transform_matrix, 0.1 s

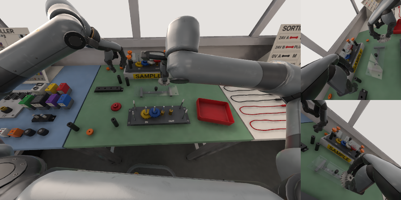R 492 -37 954, -1 0 -100, 100 0 -1, 20, tips 17 29 123, 25 65 124, 6 66 125, -13 42 56. L 533 178 976, -1 0 -100, -83 56 0, 32, tips 17 -23 124, 26 -71 125, 6 -72 125, -13 -40 67. Base. Camera 134 4 1246, 62 4 -79, 6 -100 0
right matrix: -0.005 1.000 -0.014 0.492 1.000 0.005 -0.001 -0.037 -0.001 -0.014 -1.000 0.954; gripper: 0.020; thumb: 0.017 0.029 0.123; index: 0.025 0.065 0.124; middle: 0.006 0.066 0.125; ring: -0.013 0.042 0.056
left matrix: -0.562 -0.827 -0.007 0.533 -0.827 0.562 -0.004 0.178 0.008 0.004 -1.000 0.976; gripper: 0.032; thumb: 0.017 -0.023 0.124; index: 0.026 -0.071 0.125; middle: 0.006 -0.072 0.125; ring: -0.013 -0.040 0.067
base: 0.000 0.000 0.000

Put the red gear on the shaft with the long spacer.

right matrix: -0.005 1.000 -0.006 0.486 1.000 0.005 0.000 -0.036 0.000 -0.006 -1.000 0.957; gripper: 0.005; thumb: 0.018 0.037 0.121; index: 0.025 0.061 0.123; middle: 0.006 0.062 0.123
left matrix: -0.562 -0.827 0.001 0.527 -0.827 0.562 -0.004 0.178 0.003 -0.003 -1.000 0.979; index: 0.025 -0.071 0.125
base: -0.041 0.000 0.001
